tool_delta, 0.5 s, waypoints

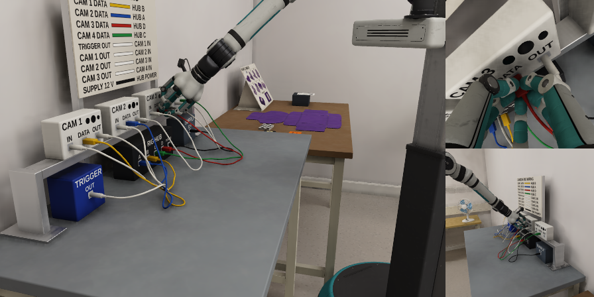R -180 229 1203, -70 68 21, 65 73 -20, 17, tips 0 -14 147, 14 -6 147, 10 15 148, -8 14 148, -14 -5 146. Base. Camera 401, 0 29 96, 100 0 0

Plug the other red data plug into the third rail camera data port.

R500502495502500500498t500494500i506501499m500493494r495496496l494498500 B500500500
